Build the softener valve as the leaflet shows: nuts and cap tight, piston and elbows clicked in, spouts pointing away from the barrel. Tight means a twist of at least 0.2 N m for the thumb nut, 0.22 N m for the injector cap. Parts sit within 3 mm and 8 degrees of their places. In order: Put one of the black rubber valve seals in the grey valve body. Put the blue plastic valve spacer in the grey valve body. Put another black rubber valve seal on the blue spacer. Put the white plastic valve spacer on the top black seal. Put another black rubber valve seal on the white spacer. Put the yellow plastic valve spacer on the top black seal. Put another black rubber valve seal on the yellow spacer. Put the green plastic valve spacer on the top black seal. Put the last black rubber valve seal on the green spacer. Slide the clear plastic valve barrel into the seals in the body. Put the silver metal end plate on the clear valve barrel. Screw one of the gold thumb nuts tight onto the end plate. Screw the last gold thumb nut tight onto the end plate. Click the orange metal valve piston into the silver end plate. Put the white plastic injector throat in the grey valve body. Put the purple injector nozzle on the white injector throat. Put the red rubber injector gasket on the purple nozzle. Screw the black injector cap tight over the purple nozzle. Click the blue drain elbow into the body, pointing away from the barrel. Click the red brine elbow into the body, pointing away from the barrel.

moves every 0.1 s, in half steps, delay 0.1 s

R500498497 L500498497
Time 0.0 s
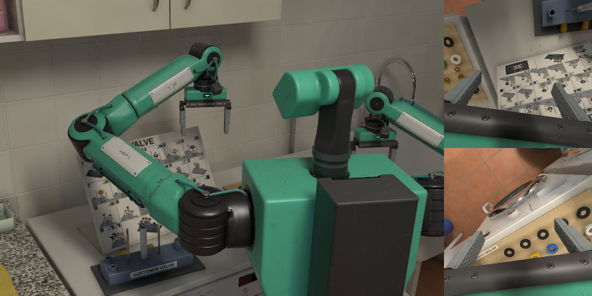C521 R614661634500600500401500483110e688645593 L491630623500600500401500483110e423614572

B501498500
B503492501
B506483502
B510475503
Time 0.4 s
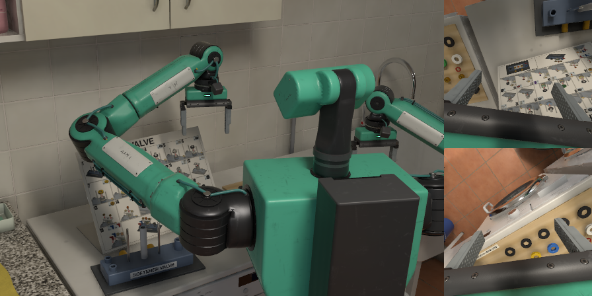C521 R615661635501600500401501483110e689645594 L492630624500600500401500483110e425614573

B513467504
B516460505
B518454505
B520448506
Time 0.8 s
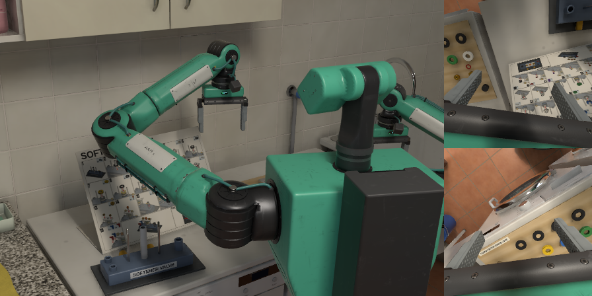C521 R626661643500600500402500482110e700645603 L503630631500600499402500482110e437614579

B522444506
B524440507
B525437507
B525436508
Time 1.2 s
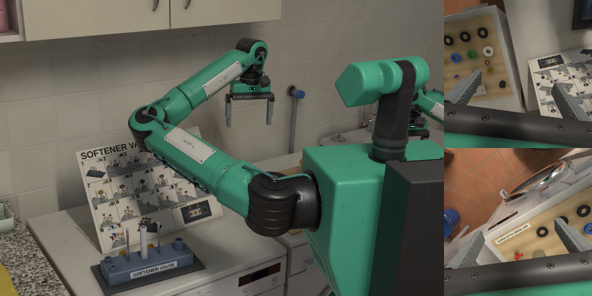C521 R648661660500600500402500480110e720645620 L525630645500600499402500480110e457614590

B525436507
B525436507
B524438507
B523441507
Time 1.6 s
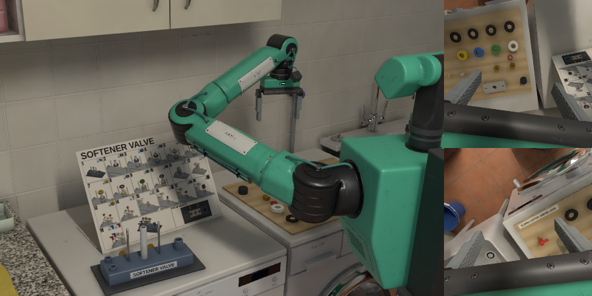C521 R670661677500600500403500478110e743645639 L548630660500600499403499478110e481614603

B521446506
B519450506
B517456505
B515463504
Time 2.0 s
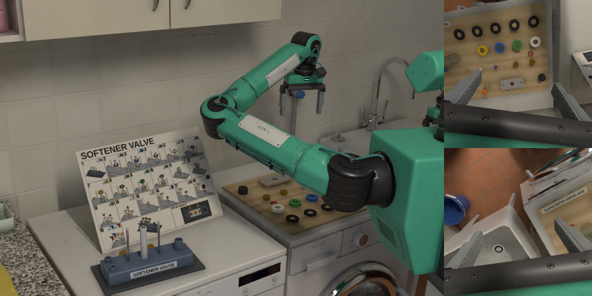C521 R688661692500600500403500476110e763645656 L566630673500600499403499476110e501614615

B512470503
B509478503
B505487502
B502494501
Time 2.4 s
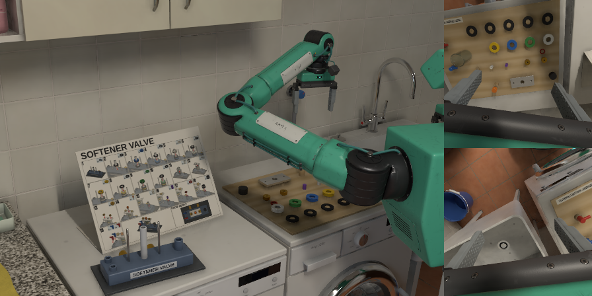C521 R697662701500600500403500475110e773645666 L576630680499600499403499475110e512614622

hold
hold
hold
hold
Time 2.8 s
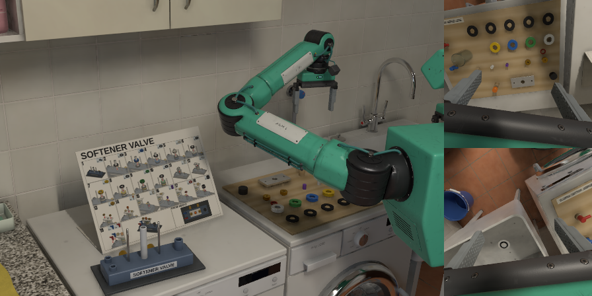C521 R697661701500600500403500475110e775645667 L576630680500600499403500475110e513614623

hold
hold
hold
R507498490 L495502487500496500460
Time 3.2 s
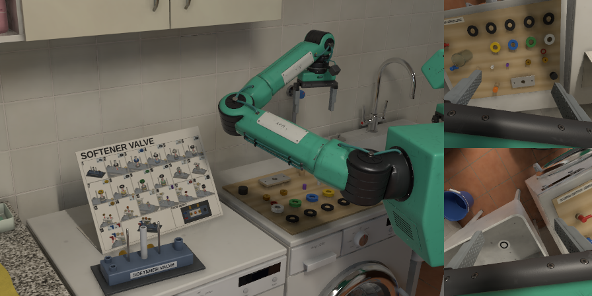C521 R698661701500600500403500475110e775645667 L576630680500600499403499475110e513614623

R515498481e519486485 L492510476500490500460e483492477
R525498466e538468470 L484530461500482500460e468486455
R532496456e546462458 L478552450500476500473e459488438
R528496461e537472466 L478570444501470499500e459492433
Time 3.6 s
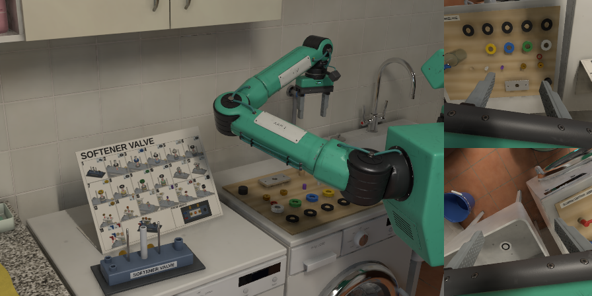C521 R701662697500600500403500475110e779641663 L574633676499600499405499467070e509612618

R519498474e523484478 L476578446501468499500e460504434
R508500488e509490490 L476582449499468499500
Re501496499 L479584451499466499500
L481584453500466500500
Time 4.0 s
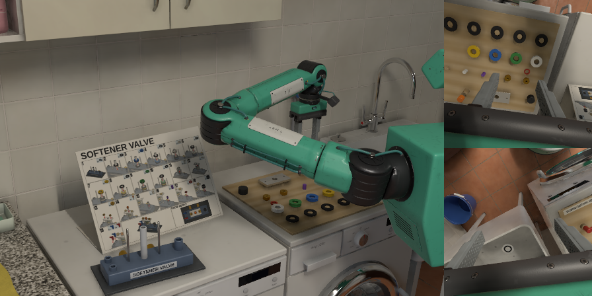C521 R705661691500600500403500475110e786637657 L569652663500600500417500444058e501614603

R500498497 L481586453500468500500
L482586454500468500500
L482586457500468500500
L483588460500468500500
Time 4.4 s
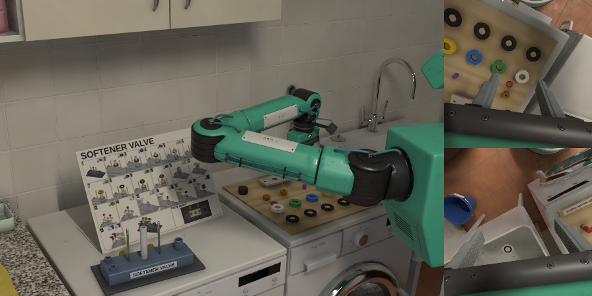C521 R705661691500600500403500475110e786636657 L564672653500600500434500425058e495623593

L484588461501468499500
L486584465501468499500
L487576472500472500500
L493556480500480500500
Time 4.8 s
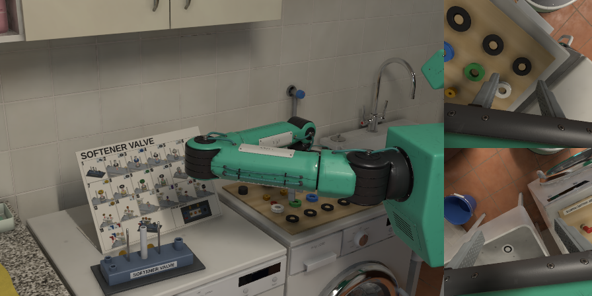C521 R705661691500600500403500475110e786636657 L561691646500600500454500411058e492631583

L497534489500488500500
L498514493500494500500
L500504497
hold
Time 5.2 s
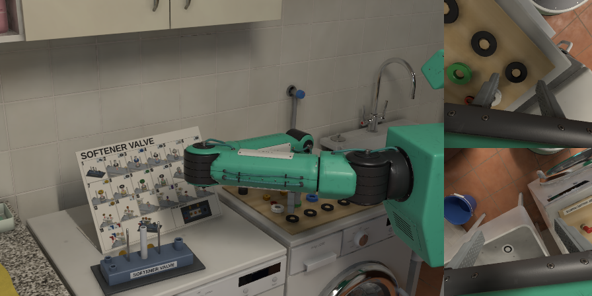C521 R705661692500600500403500475110e786636657 L560698644500600500461500408058e491635581

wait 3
L501496499
R501496496
L501496496
hold
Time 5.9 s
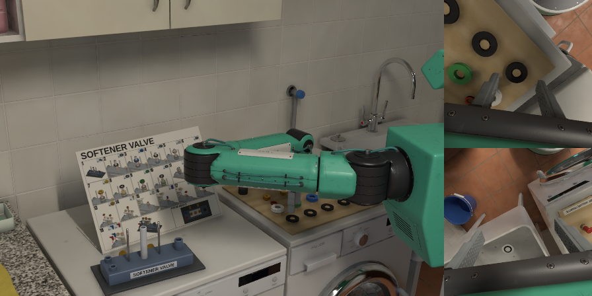C521 R705661691500600500403500475110e786636657 L560698644500600500461500408058e491635581

hold
L500500500
L499506501
L496516504
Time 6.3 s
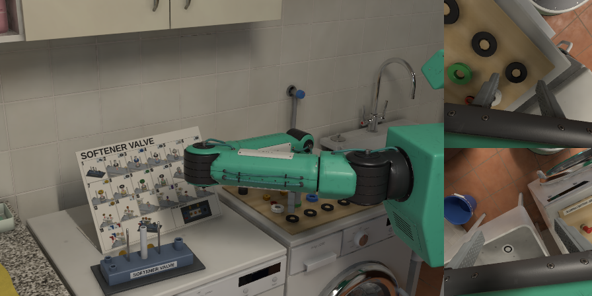C521 R705661691500600500403500475110e786636657 L560698644500600500461500408058e491635581

L496528504
L499542501
L499542499
L499530499
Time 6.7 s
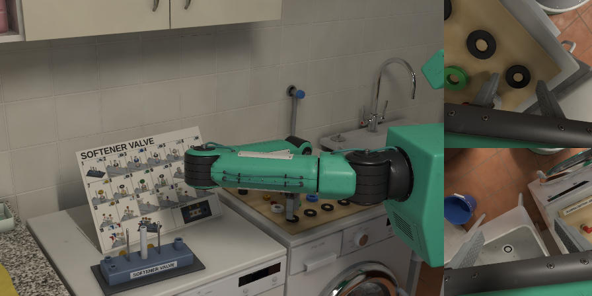C521 R705661691500600500403500475110e786636657 L560705645500600500461500408058e491637581

L501516499
hold
hold
L500498497501500501471
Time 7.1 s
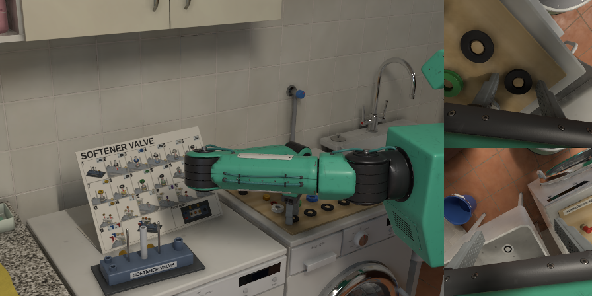C521 R705661691500600500403500475110e786636657 L560708645500600500461500408058e491639582

hold
hold
hold
L500496500
L500484500
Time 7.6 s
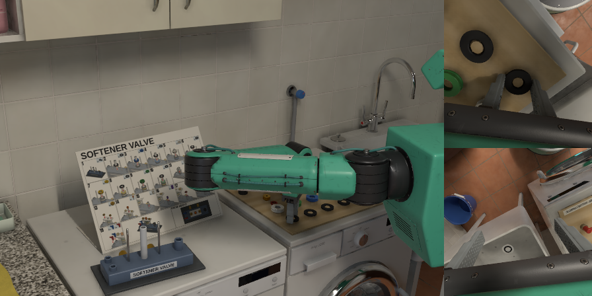C521 R705661691500600500403500475110e786636657 L559708644499600500461500408040e491639582

L497470494500498500500
L482450484500492500500
L462432473500486500500
L446430461500484500500
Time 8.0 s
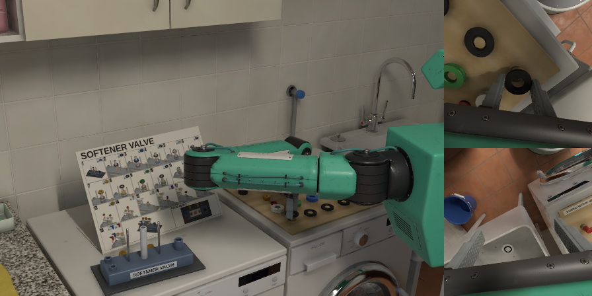C521 R705661691500600500403500475110e786636657 L558702643499600501464500407040e491637579

L436436455499482499500
L428442451499480499500
L425448448500482500500
L423452448500482500500
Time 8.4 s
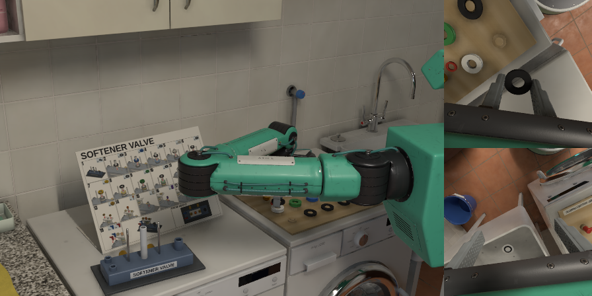C521 R705661691500600500403500475110e786636657 L544688635500600500477500403040e489633558

L421456447500482500500
L420460446499480501500
L420462446499480501500
L420466446500482500500e523508424
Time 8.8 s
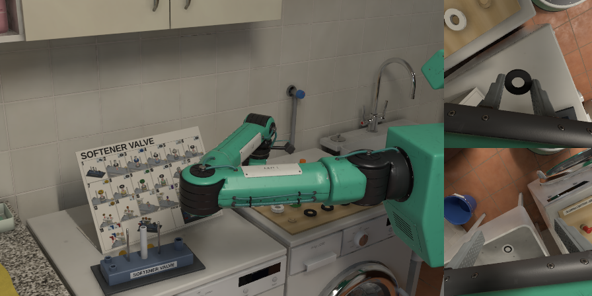C521 R705661691500600500403500475110e786636657 L529679625501600501489501401040e492632536

Re496504502 L418468444500482500500e524514430
L418470444499482501500e524514438
L417472446499482501500e523510445
L415476444499480501500e523510451
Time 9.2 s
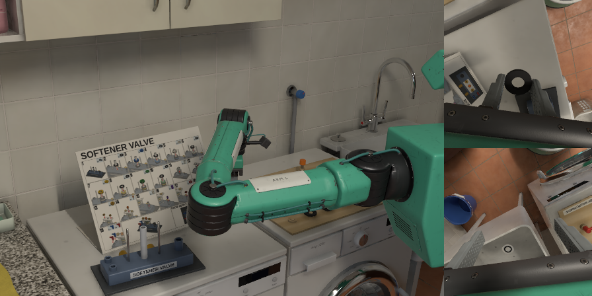C521 R705661691500600500403500475110e785637657 L508671611501600501505501400040e497634520

L415476444500480500500e522508455
L414478443501482501500
L415480442499482501500e520488464
L415480442499482501500e517470469
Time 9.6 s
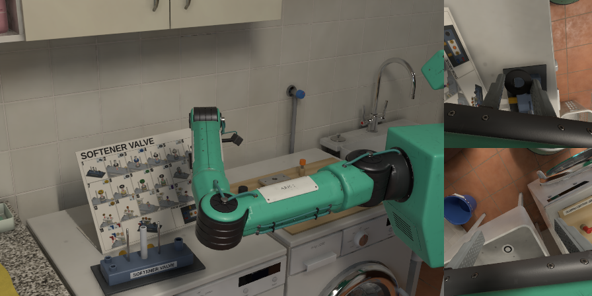C521 R705661691500600500403500475110e785637657 L489666599501600501519501402040e503636509

Re499496501 L415484444499482501500e517462472
L414488443500480503500e515466481
L414492443500480503500
L418496447500482503500
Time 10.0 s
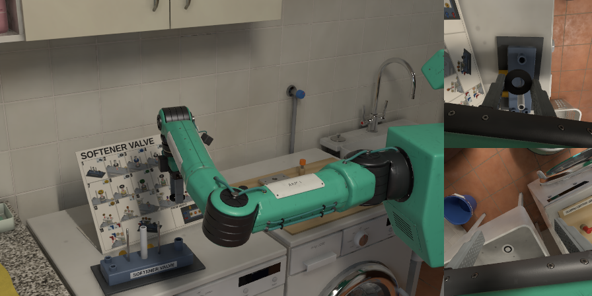C521 R705661691500600500403500475110e785637657 L470663587501600500533500406040e507629503

L426502451500484500500
L446506464500488500500
L468506479500492503500
L485502489
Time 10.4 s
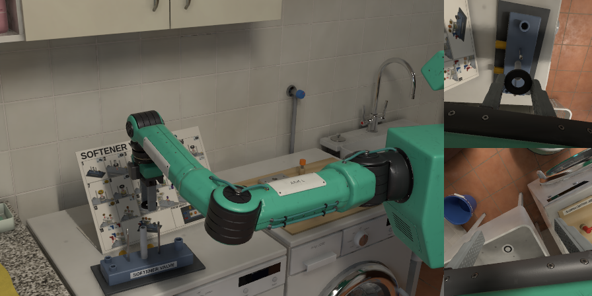C521 R705661691500600500403500475110e785637657 L454664576501600501544500410040e508628502

hold
hold
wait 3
L504498498
L506498500
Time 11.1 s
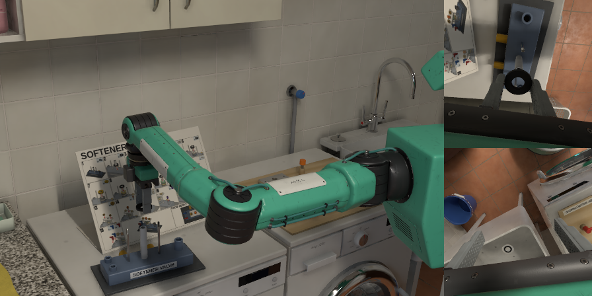C521 R705661691500600500403500475110e785637657 L452664575500600501546501411040e508627501

hold
hold
hold
L495506493e497506503
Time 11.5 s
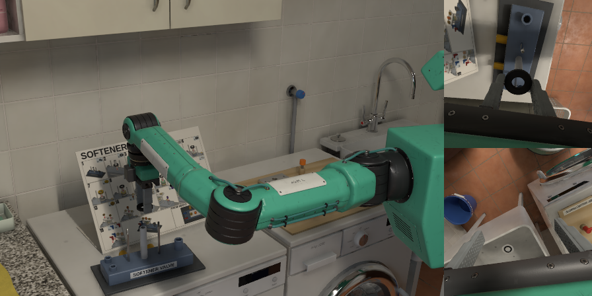C521 R705661691500600500403500475110e785637657 L452664575500600501545501411040e508627501

L491518489e499506501
L494538492e501504496
Re499498501 L498552496500500500500e504504493
L501550499
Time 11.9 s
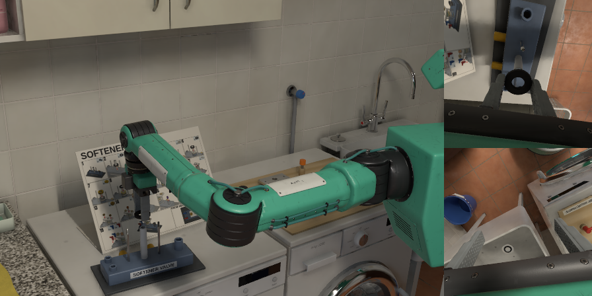C521 R705661691500600500403500475110e785636657 L451670574500600500545500411040e508629501

L503538497
L501520499
L503514497
hold
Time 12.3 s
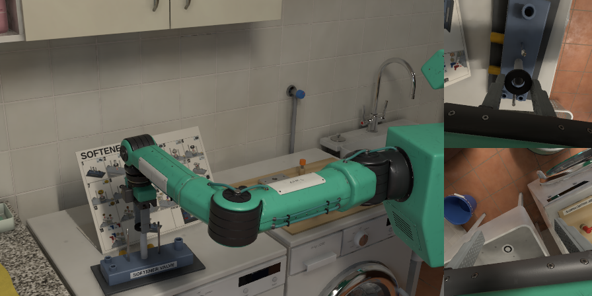C521 R705661691500600500403500475110e785637657 L451678574500600500545500411040e509629500

L503504497
L501504499
hold
L501502499
L501486499
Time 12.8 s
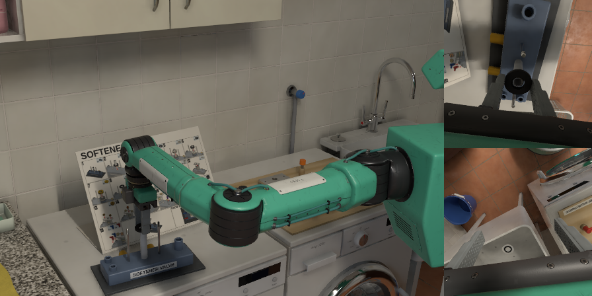C521 R705661691500600500403500475110e785637657 L451679574500600500545500411040e509628500

L501470499
L503456497
L503450497
L501454499e496506504
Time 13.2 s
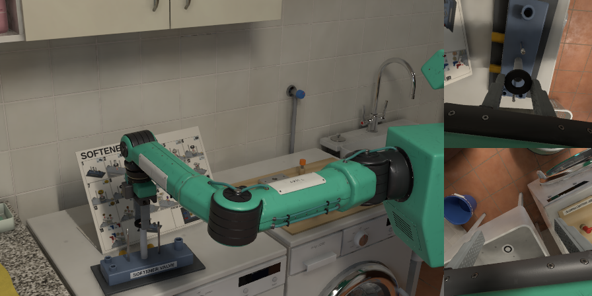C521 R705661691500600500403500475110e785637657 L451674574500600500545500411040e509628500

L501464499
L501480499
hold
hold
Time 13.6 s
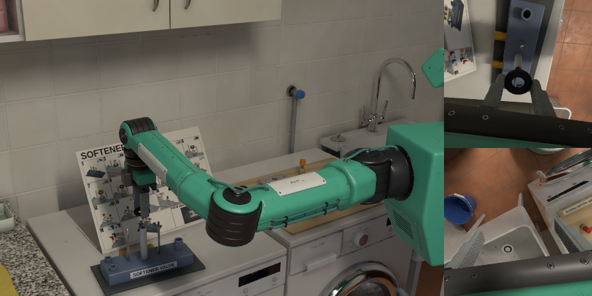C521 R705661691500600500403500475110e786636657 L451666574500600500545500411040e508628501

L503506500
L503518500
L504536498
L503546497
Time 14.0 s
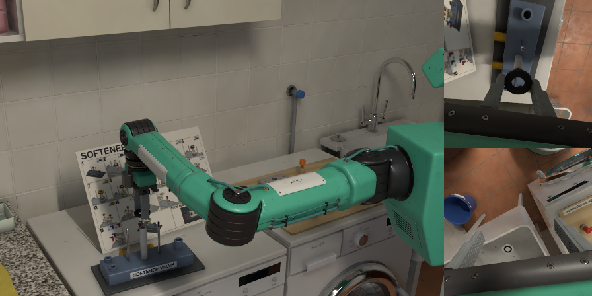C521 R705661691500600500403500475110e786636657 L451668574500600500545500411040e508628501

L501538499
L503526500
L503516500
L501510499
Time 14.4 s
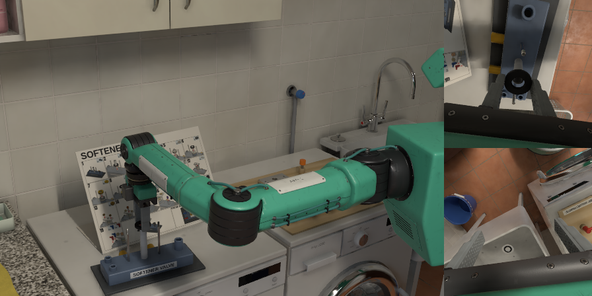C521 R705661691500600500403500475110e786636657 L451677574500600500545500411040e509628500

L501504499
hold
hold
L503508497
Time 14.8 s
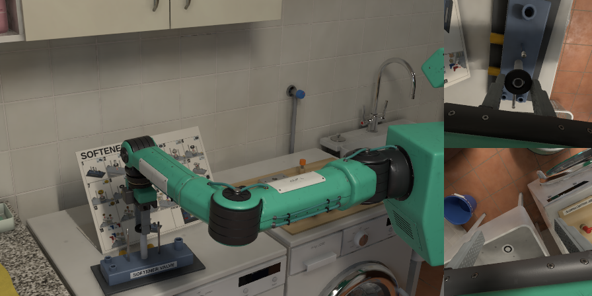C521 R705661691500600500403500475110e786636657 L451679574500600500545500411040e509628500

L504522498e499510501
L503540500
L500554500
L501558499
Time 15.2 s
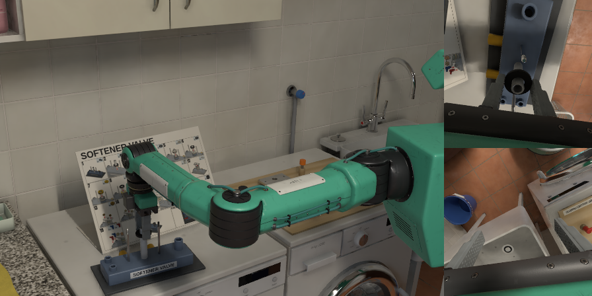C521 R705661691500600500403500475110e785637657 L451684574500600500545500411040e509629500

L501556499
L503540500
L503522500500500500518
hold
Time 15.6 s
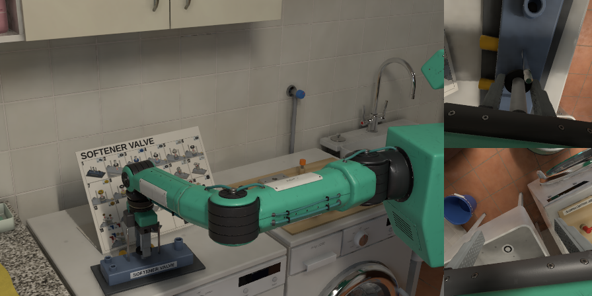C521 R705661691500600500403500475110e785637657 L451696574500600500545500411040e508629501

L503500497
hold
L503496497
L504484498
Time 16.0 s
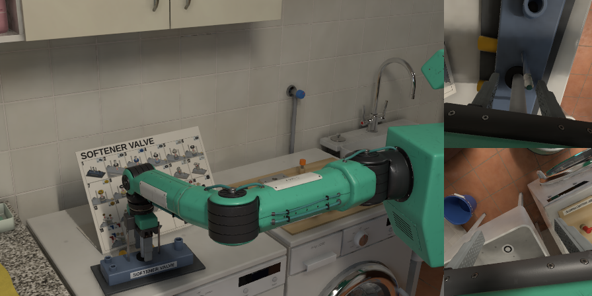C521 R705661691500600500403500475110e785637657 L451698574500600500545500411058e508629501

L514470499e507506490
L542460511
L569454525
L587460541
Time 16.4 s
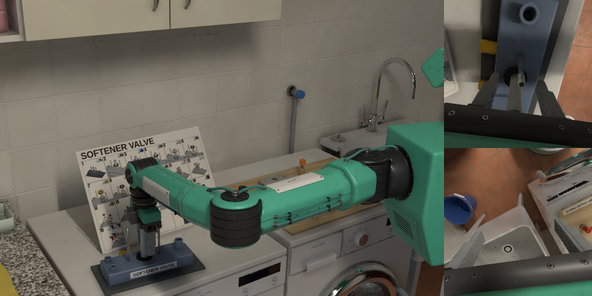C521 R705661691500600500403500475110e786636657 L455692575500600500545500411058e510629499

L592470554e499500501
L592480560e488506516
L589486562e483506522
L588488567e475504534
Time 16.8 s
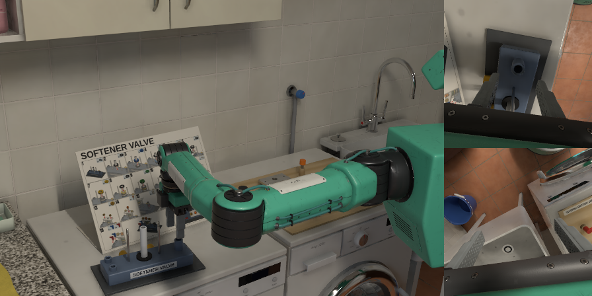C521 R705661691500600500403500475110e785637657 L471686584499600500545500411058e509629499

L587494568e470502545
L585496570e466504553
L585498570e463510561
L584498571
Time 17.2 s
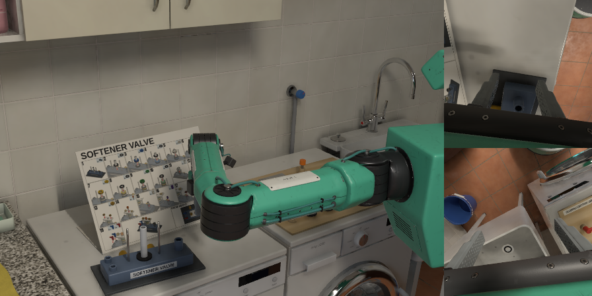C521 R705661691500600500403500475110e785637657 L492685601500600500545500411058e503630508

L584502571
L584502571
L582504570500498500500
L581504571
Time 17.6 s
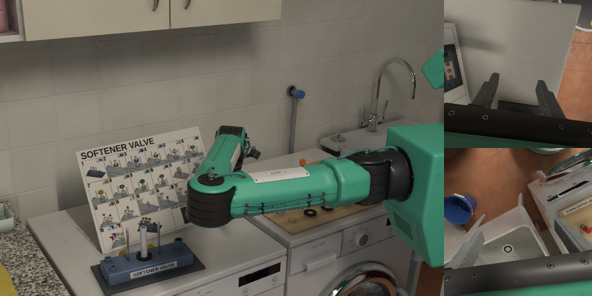C521 R705661691500600500403500475110e785637657 L511685617500600500545500411058e495631524

L581506574
L583508573
L581508571
L581508571e494510622
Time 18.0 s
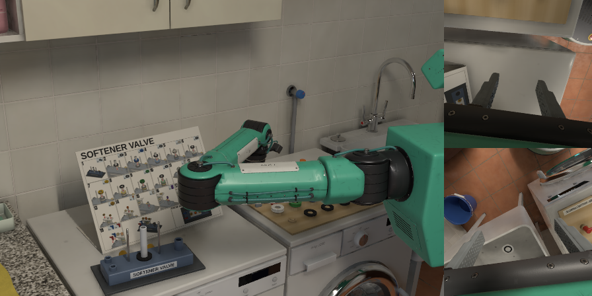C521 R705661691500600500403500475110e785637657 L529687633499600500546500411058e489634548

L580510573
L580512573
L578514571
L578514571
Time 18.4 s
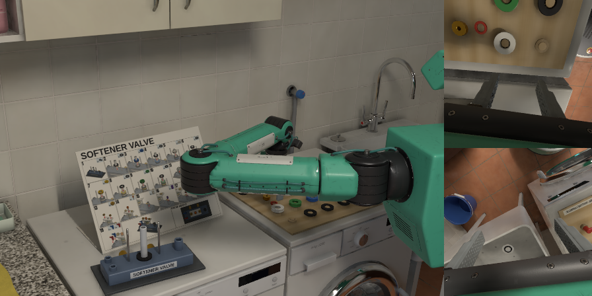C521 R705661691500600500403500475110e785637657 L546690650499600500546500411058e490636575

L578514571
L580518573
L580520570e549510607
L575520566
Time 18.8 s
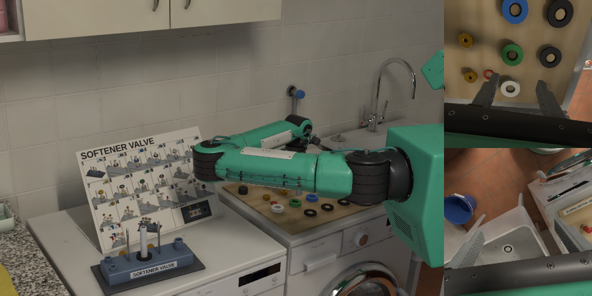C521 R705661691500600500403500475110e785637657 L564693666499600500546500411058e497640600

L569518561501500499500
L552516544
L531512525
L513506509
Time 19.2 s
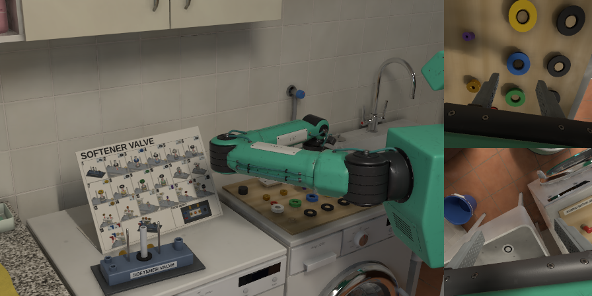C521 R705661691500600500403500475110e785637657 L578698678500600500546500411058e508642618

hold
hold
hold
hold
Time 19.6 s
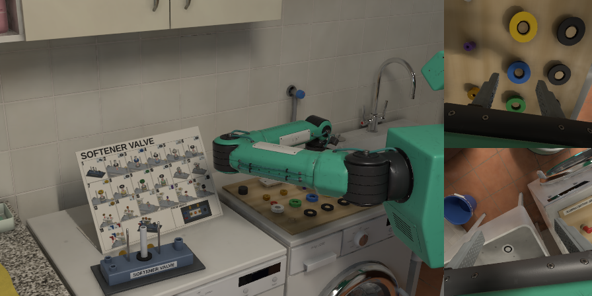C521 R705661691500600500403500475110e785637657 L581699681500600500546500411058e509643620

hold
L497498497
hold
L497498497
hold
